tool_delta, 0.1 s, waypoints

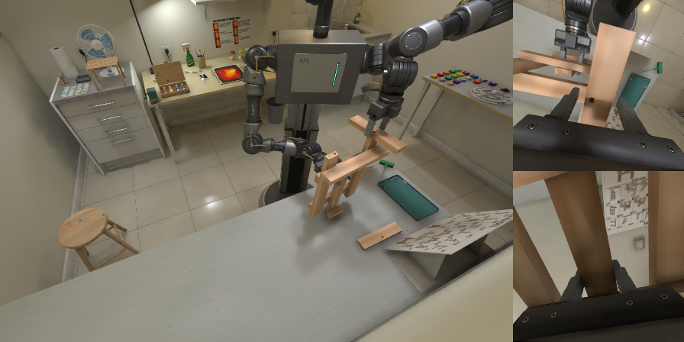R 345 724 632, 50 -2 -86, 86 0 50, 48. L 427 522 696, 1 100 0, 86 -1 51, 68. Base. Camera 975, -1 73 69, 100 2 0

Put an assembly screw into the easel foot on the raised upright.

R504499499500501500490 L497507474501500479500 B500500500
